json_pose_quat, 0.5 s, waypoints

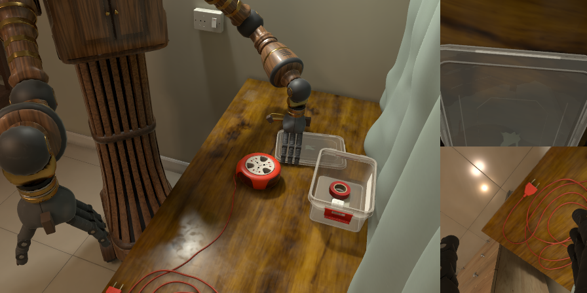R 699 -237 256, 0 0 -100, 0 100 0, 126, tips 0 -75 145, 23 74 147, 0 74 147, -23 74 147. L 365 514 2, 1 0 -100, -83 56 -1, 126, tips 0 97 130, 23 -96 133, 0 -96 133, -23 -96 133. Camera 1213 -138 852, -71 31 -63, 40 92 0
{"right": {"position": [0.699, -0.237, 0.256], "rotation": [0.000, 0.000, -1.000, 0.000], "gripper": 0.126, "thumb": [0.000, -0.075, 0.145], "index": [0.023, 0.074, 0.147], "middle": [0.000, 0.074, 0.147], "ring": [-0.023, 0.074, 0.147]}, "left": {"position": [0.365, 0.514, 0.002], "rotation": [0.004, -0.467, 0.884, -0.003], "gripper": 0.126, "thumb": [0.000, 0.097, 0.130], "index": [0.023, -0.096, 0.133], "middle": [0.000, -0.096, 0.133], "ring": [-0.023, -0.096, 0.133]}}

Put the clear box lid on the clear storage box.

{"left": {"position": [0.364, 0.514, -0.002], "rotation": [0.009, -0.469, 0.883, -0.001], "thumb": [0.000, 0.102, 0.125], "index": [0.023, -0.101, 0.130], "middle": [0.000, -0.101, 0.130], "ring": [-0.023, -0.101, 0.129]}}
